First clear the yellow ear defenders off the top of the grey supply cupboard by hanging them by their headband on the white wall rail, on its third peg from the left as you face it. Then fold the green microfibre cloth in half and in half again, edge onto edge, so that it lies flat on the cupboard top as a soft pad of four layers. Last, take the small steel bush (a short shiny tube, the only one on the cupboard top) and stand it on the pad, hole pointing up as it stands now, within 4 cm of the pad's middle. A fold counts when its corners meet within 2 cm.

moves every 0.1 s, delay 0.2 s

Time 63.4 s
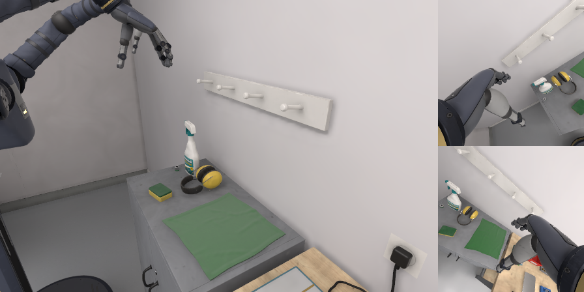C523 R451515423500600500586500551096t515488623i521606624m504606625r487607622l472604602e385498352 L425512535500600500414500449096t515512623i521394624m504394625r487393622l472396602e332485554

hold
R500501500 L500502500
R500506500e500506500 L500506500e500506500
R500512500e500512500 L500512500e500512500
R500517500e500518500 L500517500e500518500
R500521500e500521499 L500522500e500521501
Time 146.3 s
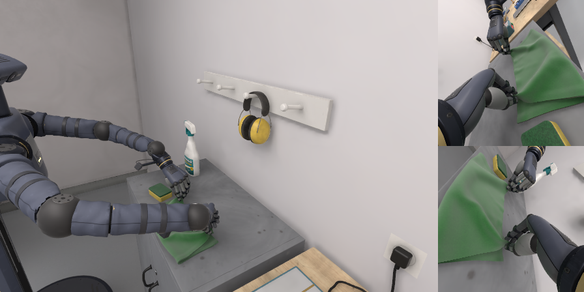C523 R491651422531592524475483595002t513536626i521554626m504554626r487547622l472550610e412592366 L460651469523597496435518574000t515464626i522448626m504451627r487453622l472451609e366600529

R504496497t501484499m500513499r501513499l502512499 L498497506t500514499i499484499m500488499r501485499l502484499
R504494496i500508499m500509499r501508499l502507498 L498495507t500507499i500491498m500492499r501492499l502493499
R505491495l501505498 L497490507
R504487495t500499500l500504499 L496486507
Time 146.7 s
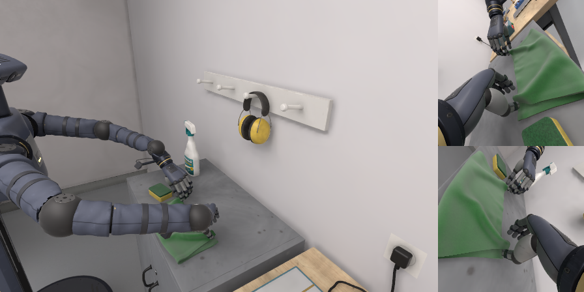C523 R492650421531592524474483595042t515518625i521575626m504574626r487574622l472576611e413592366 L459650471523597496435518574034t515479625i521429627m504430626r487428622l472425610e365600531

R502485496500502500500 L496482505
R500484498500504501500 L496481503
R499487500501508502500 L496483501
R499490500502513503500 L496487500
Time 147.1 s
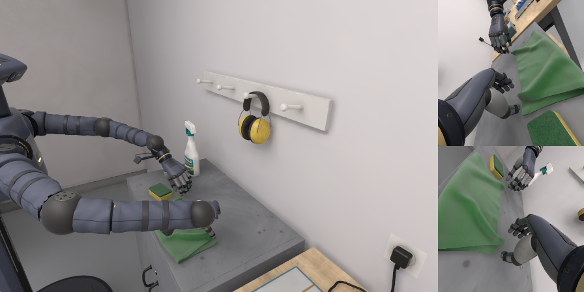C523 R494645419532592524475483596048t515515624i521578626m504578625r487578622l472581609e413591366 L458645473524597496435519574040t515481624i521425625m504426626r488425622l473423609e365597535

R498492500502517503500 L496490500
R498492500502518503500 L495490500
R497492501502518504500e489490485 L494490500500501501500
R496493501502518504500 L493491500499501502500e499492505
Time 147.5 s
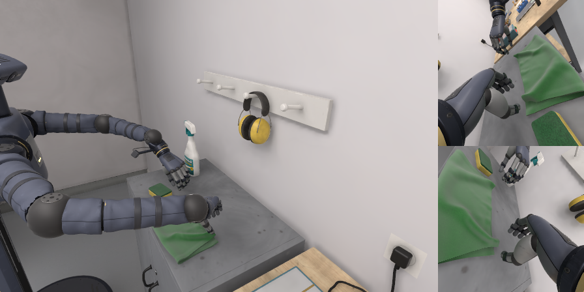C523 R493641418532593520493481598048t515515624i521578626m504578625r487578622l472581609e409588361 L456639474523597496435518574040t515481624i521425625m504426626r488425622l473423609e364594538

R495493501502518504500 L493492501
R494494501502518504500 L492493501500501501500
R494495501502518504500 L490494499500501502500
R493496501502518504500 L490494499499501502500
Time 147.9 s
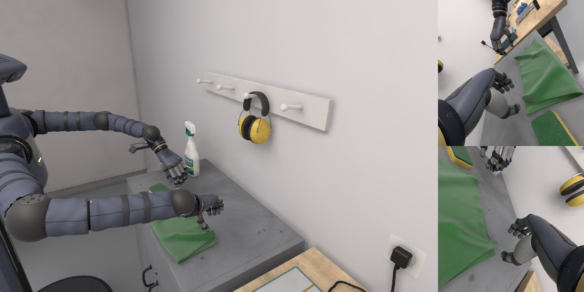C523 R492638418531594514520479596048t515515624i521578626m504578625r487578622l472581609e404585355 L454635474522597495436518574040t515481624i521425625m504426626r488425622l473423609e364591540

R492497502502518504500 L490495499
R492498503502518504500 L490496500500501501500
R492499502502518504500 L490496500500501502500
R493500502501518504500 L489497500499501502500
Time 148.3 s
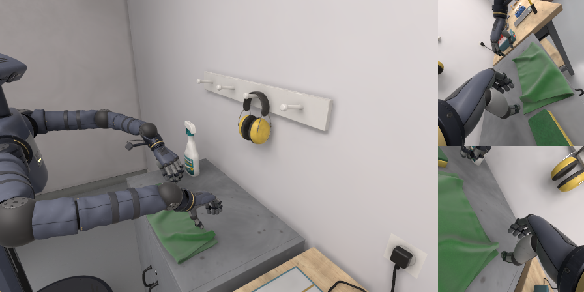C523 R489636419528595509546478586048t515515624i521578626m504579625r487578622l472581609e400584351 L449633473520598494436517575040t515481624i521425625m504426626r488425622l473423609e363590543

R493500502502518504500 L489498499499501502500
R493501502502518504500 L489499499
R492501501502519504500 L489499499500501501500
R492501502502519504500 L489499499500501502500
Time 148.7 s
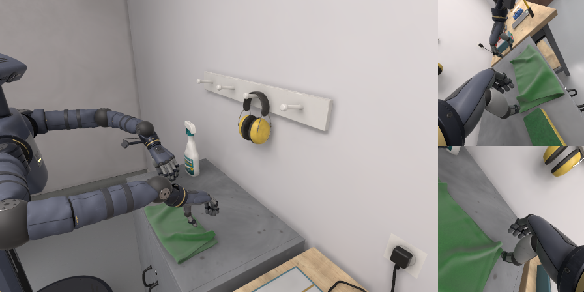C523 R486636419525597504568480571048t515515624i521578626m504579625r487578622l472581609e398584349 L445631473517598494437516576040t515481624i521425625m504426626r488425622l473423609e361589546

R493501502502518504500 L489499499500501502500
R493501502501518504500 L489499499499501502500
R493501502501518504500 L489500500
R493501502502518504500 L489500499499501501500
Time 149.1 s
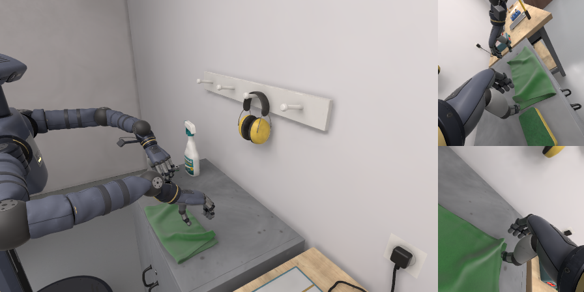C523 R482637420520598501585482549048t515515624i521578626m504579625r487578622l472581609e398584349 L440631472515599493438515577040t515481624i521425625m504426626r488425622l473423609e360588548

R493501501502518503500 L489500499500501501500e497497505
R493502501502519503500 L489500499500501502500e497497505
R493503502502518504500 L488500499500501502500e497498505
R494504501501518505500 L489501499500501502500e497500505
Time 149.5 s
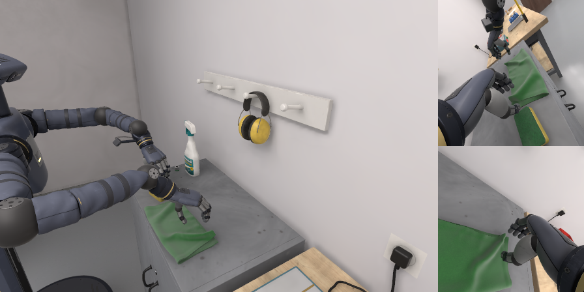C523 R479637420514599499596486524048t515515624i521578626m504579625r487578622l472581609e400583351 L436631472514599492438515577040t515481624i521425625m504426626r488425622l473423609e359588551

R495503502501518504500 L490499499499501501500e497499505
R494505501502518504500 L489500499499501501500e498499504
R495505501502516504500 L490499499500501501500
R496506500501514503500 L489501499500501502500
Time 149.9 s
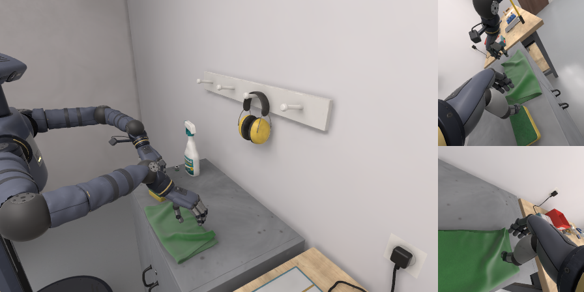C523 R476639421508600498600492497048t515515624i521578626m504579625r487578622l472581609e403583354 L431631471511599492439514578040t515481624i521425625m504426626r488425622l473423609e357588553

R498509501500509502500 L486500499499501502500
R499512501 L483500499499502502500
R499509500 L488500499500501502500
hold
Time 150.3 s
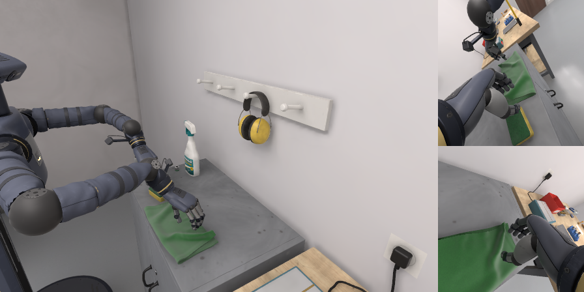C523 R475642421504600499597496477048t515515624i521578626m504579625r487578622l472581609e407583358 L426631471509599491440513579040t515481624i521425625m504426626r488425622l473423609e356587555

hold
hold
Ri500501500
R500499501t516508501i500510500m500504501r500501500
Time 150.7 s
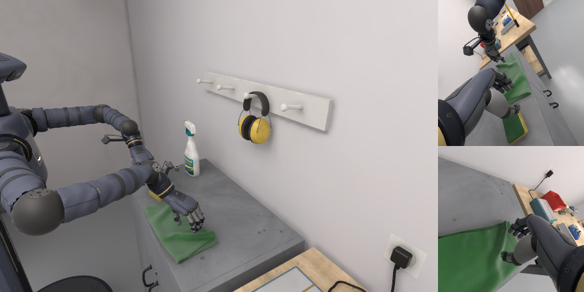C523 R474644421503600499597496477048t515515624i521578626m504579625r487578622l472581609e407583358 L423631470507599491440512579040t515481624i521425625m504426626r488425622l473423609e355587556

Rt540527494i502534494m500520502r499512501l499504499
Rt552549478i504551482m500544497r498528499l495515496
Rt536564461i504546477m501561482r497549488l492524491
Rt500565455i503527482m501546481r496548480l490533481
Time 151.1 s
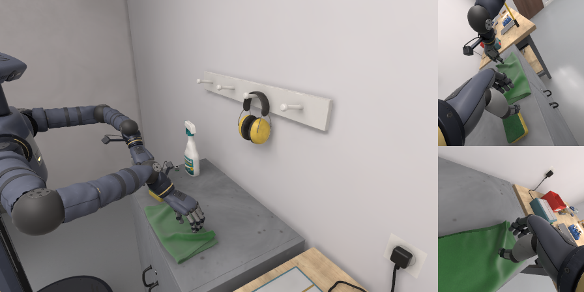C523 R474644421503600499597496477050t534524625i522592625m504585627r487582622l472582609e407583358 L423631471507599491440512579040t515481624i521425625m504426626r488425622l473423609e355587556

Ri501510492m501524485r497536477l493523484
Rt489517488i501507493m500511490r499513489
Rt496503499i500497502m500503497r500502498l499505495
Rt502498502i499474511m500483509r501489508l500499500
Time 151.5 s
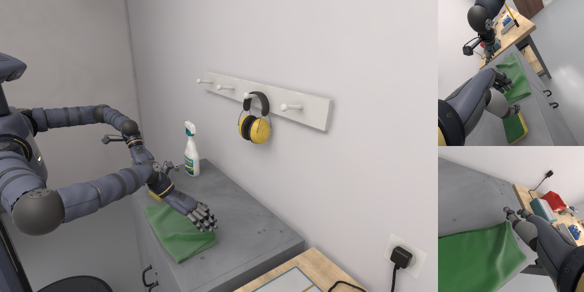C523 R474644421503600499597496477028t563599577i526638603m505646609r483638604l462616592e407583358 L423631471507599491440512579040t515481624i521425625m504426626r488425622l473423609e355587556

Rt501497503i497451510m500455514r502467514l503484509
Rt507494504i498455500m500444505r503450507l505465509
Rt505496501i499469492m500458494r503453496l506460500
Rm500479493r502473493l504469493
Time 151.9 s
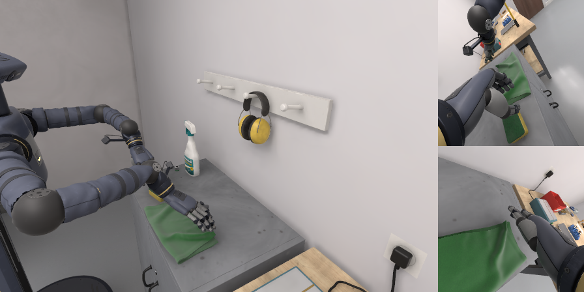C523 R474644421503600499597496477004t560600577i524611613m505628617r484627610l462614592e407583358 L423631470507599491440512579040t515481624i521425625m504426626r488425622l473423609e355587556

Rt500499501m500492496l502484494
Rt500499501r500496498
Rm500498501r500498501l499498501
Rm500498501r501498501l501499501
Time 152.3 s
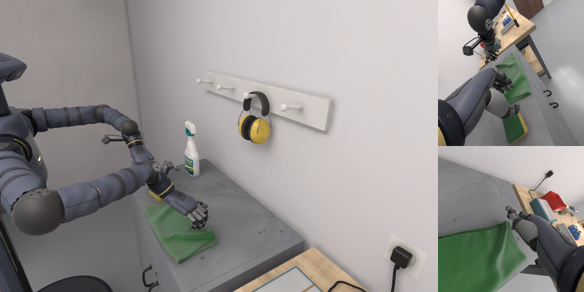C523 R474644421503600499597496477000t565596579i523581605m505585612r487581608l468571592e407583358 L423631470507599491440512579040t515481624i521425625m504426626r488425622l473423609e355587556

Rm500504501r501500501l501499501
Rm500505501r500504501l501499501
Rl500504501
Rm500505501r499504501l499503501
Rm500505501r499505501l499503501
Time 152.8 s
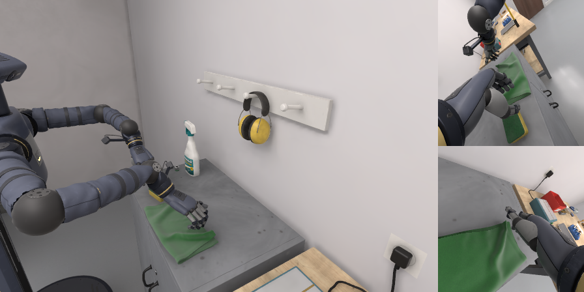C523 R474644421503600499597496477000t565596580i523580605m505587613r488580608l469568593e407583358 L423631470507599491440512579040t515481624i521425625m504426626r488425622l473423609e355587556

Rm500505500l499504501
Rm500505500r500505500
Rm500505500r500505500l500504500
Rm500505500r500505500l500504500
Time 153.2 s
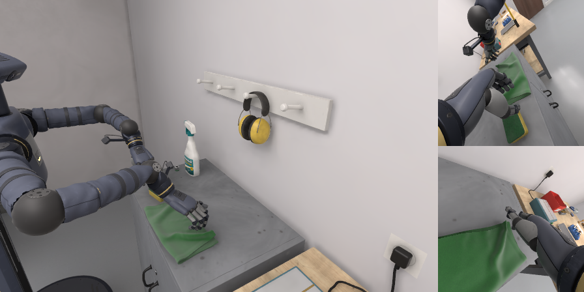C523 R474644421503600499597496477000t565596580i523580605m505593614r486586610l468573594e407583358 L423631470507599491440512579040t515481624i521425625m504426626r488425622l473423609e355587556

Rm500505500r500505500
Rm500505500r500505500l499504500
R501500500500499500500m500505500r500505500l499504500
R505501499499495499500m500505500r499505500l499504500
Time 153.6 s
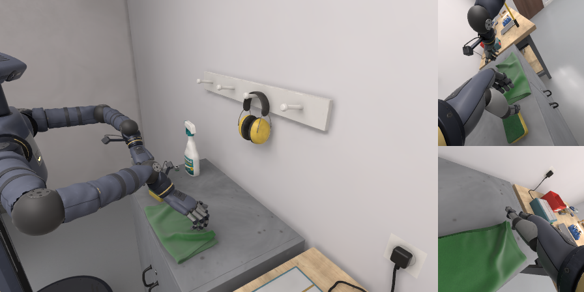C523 R474644421503600499597496477000t565596580i523580605m504599614r486592610l468578595e407583358 L423631470507599491440512579040t515481624i521425625m504426626r488425622l473423609e355587556

R509502498497490499500m500505500r499505500l499504500
R511503498495486498500m500505499r499505499l499504500
R513504498494484498500m500505499r500505499l499504500
R514504497494483498500m500505499r500505499l500504500
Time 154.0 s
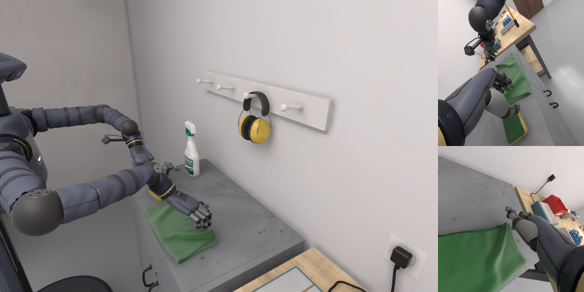C523 R477644421504600497599495485000t565596580i523580605m504605614r486598610l467583595e407584358 L423631471507599491440512579040t515481624i521425625m504426626r488425622l473423609e355587556

R514504497495483498500m500503500r500505499l500504499
R513503497495483497500m500502500l499504499
R513503498494484497500m500502500r500503500
R513504498494484498500
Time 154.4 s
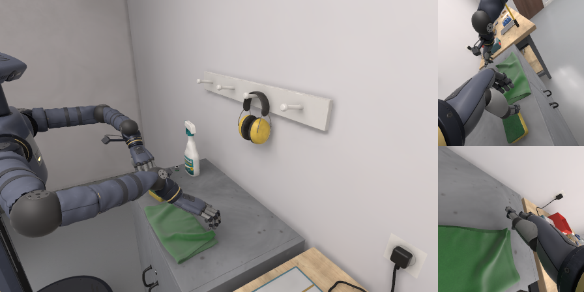C523 R483646419509599490599492510000t565596580i523580605m504611613r485605609l466588594e406584357 L423631471507599491440512579040t515481624i521425625m504426626r488425622l473423609e355587556

R513505498495483498500m500501501l500501500e501497501 Le501500500
R513506498495483497500m500501501r500502500
R512508498495484497500m500501501
R509516499496489499500m500502500l500501501
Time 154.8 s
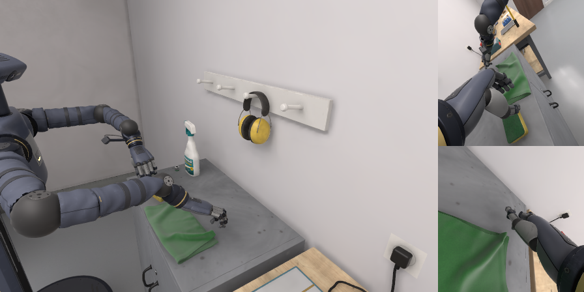C523 R488648418515598485593491534000t565596580i523580605m504613613r485608609l465591594e407584358 L423631471507599491440512579040t515481624i521425625m504426626r488425622l473423609e355587556

R508521499498495499500m500502500r500501500
R506520500500498499500m500502500l500501500
R504516501500499500500m500502500l500502500
R502509500r500501501
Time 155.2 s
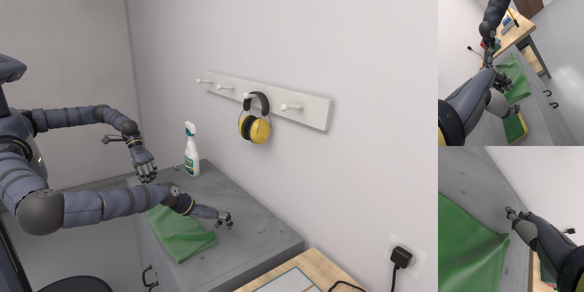C523 R493654417520596482586491550000t565596580i523580605m504615614r485609609l465592594e408585360 L423631470507599491440512579040t515481624i521425625m504426626r488425622l473423609e355587556

Rm500502500
Rr500501500l500501500
Rr500502500
Rm500501500
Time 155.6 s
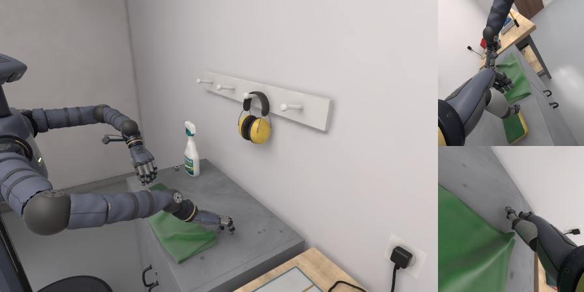C523 R494659417520596482586491551000t565596580i523580605m504617614r485611610l465594594e410586361 L423631470507599491440512579040t515481624i521425625m504426626r488425622l473423609e355587556

Rl499501500
R498502500m500501500r500502500
R494506499
R490507498m500501500l500501500
R488505497r500502500
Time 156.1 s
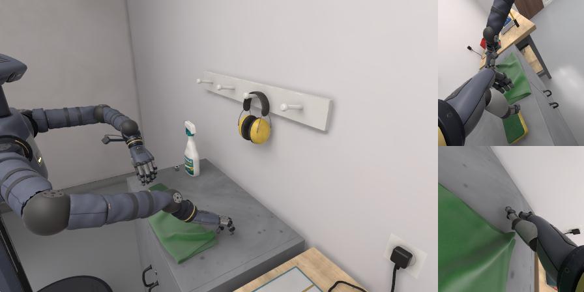C523 R494659417520596482586491551000t565596580i523580605m504619614r485614610l464595595e409586361 L423631471507599491440512579040t515481624i521425625m504426626r488425622l473423609e355587556

R488503497m500501500
R487501497l500501500
R487500496m500501500r500502500
R488500496
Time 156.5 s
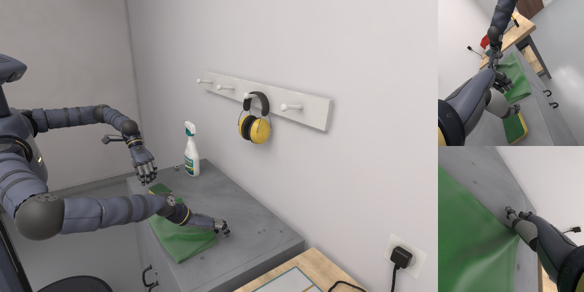C523 R489661416520596482586491551000t565596580i523580605m504620614r485616610l465596595e407587358 L423631470507599491440512579040t515481624i521425625m504426626r488425622l473423609e355587556

R491500498
R495500499m500501500r499502500l500501500
hold
hold
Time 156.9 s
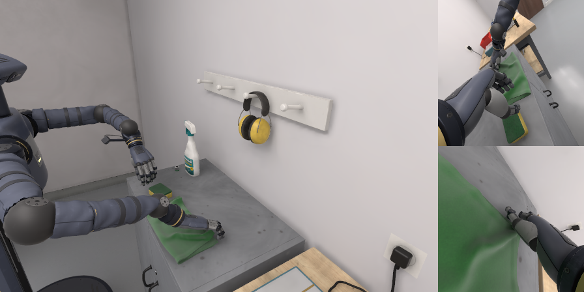C523 R485661415520596482586491551000t565596580i523580605m504620614r485618610l465597595e404587355 L423631470507599491440512579040t515481624i521425625m504426626r488425622l473423609e355587556

R503500495m500501500r500502500
R506499490l500501500
R508499487r500502500
R508499487m500501500r500502500
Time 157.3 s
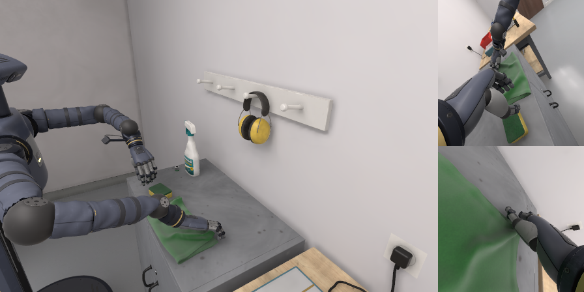C523 R485661414520596482586491551000t565596580i523580605m504622614r484620609l465597595e404587355 L423631471507599491440512579040t515481624i521425625m504426626r488425622l473423609e355587556

R509499487
R509499488r500502499l500501500
R509500488m500501500r500502499
R509501488
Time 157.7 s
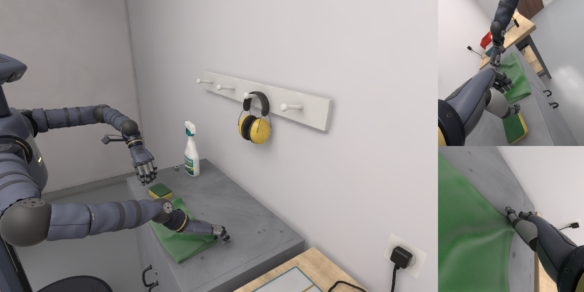C523 R489661408520596482586491551000t565596580i523580605m504623614r484623609l465598595e403587354 L423631470507599491440512579040t515481624i521425625m504426626r488425622l473423609e355587556

R509501489m500501500
R511500490m500501500r500501500 L499499501
R514496495l499501500 L496499504
R517492502m500501500r500501500e509496509 L493498507499499500500
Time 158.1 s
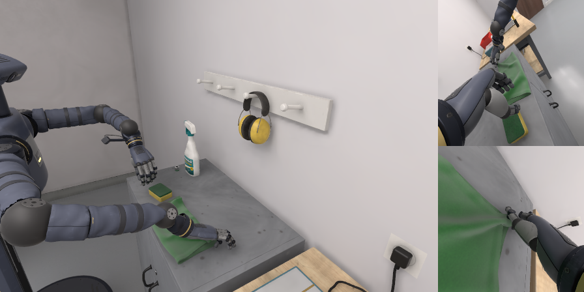C523 R493661403520596482586491551000t565596580i523580605m504624614r484624608l465599595e403587354 L423631470507599491440512579040t515481624i521425625m504426626r488425622l473423609e355587556

R512493506m500501500r500501500e509494509 L495499507
Rm500501500r500502500l500501500e503497504 L498500503500499500500
Rm500501500 L499500500
Rm500501500r500502499
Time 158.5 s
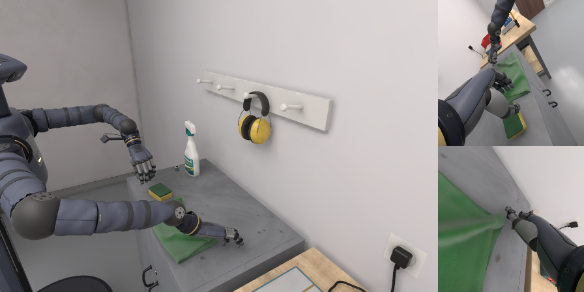C523 R499659404520596482586491551000t565596580i523580605m504625614r484626608l464600595e406586357 L421631473507599490440513579040t515481624i521425625m504426626r488425622l473423609e353587559

Rm500501500r500502499l500501500
Rm500501500r500502499
Rm500501500
R500492500501498502500m500501500r500502499l500501500
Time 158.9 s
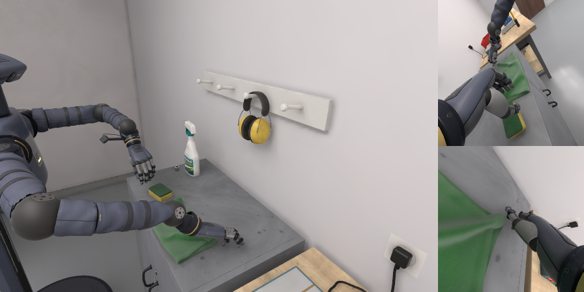C523 R498659403520596482586491551000t565596580i523580605m504626614r484629607l464601595e406586357 L421631472507599490439512579040t515481624i521425625m504426626r488425622l473423609e353587559

R499481499503494504500m500501500
R494471500505491506500m500501500
R486468503506489508500m500501500r500501500l500501500
R480472505507488508500m500501500
